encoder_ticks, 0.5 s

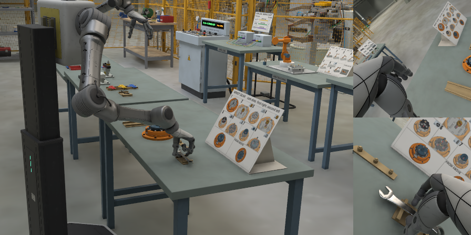R joints -31 39 -7 110 11 -40 35, 336 -503 16, 0 0 -100, 97 -24 0, 12, tips 16 31 122, 18 71 123, 7 47 75, -11 44 67. L joints 49 64 -26 128 82 -79 17, 568 210 467, 0 0 -100, -64 77 0, 104, tips 9 10 133, 25 -112 135, 6 -113 135, -11 -113 131. Torso joints 938. Base. Camera -840 -1970 743, 59 76 -28, 79 -61 2
1697,2490,1971,3301,2179,1593,2451,12,16,31,122,18,71,123,7,47,75,-11,44,67,2604,2777,1752,3504,2982,1148,2237,104,9,10,133,25,-112,135,6,-113,135,-11,-113,131,938,0,0,2048

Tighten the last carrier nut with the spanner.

1674,2529,1990,3373,2199,1548,2475,12,17,31,122,18,70,123,7,47,80,-11,43,70,2604,2776,1752,3504,2982,1148,2237,104,9,10,133,25,-112,135,6,-113,135,-11,-113,131,938,0,0,2048
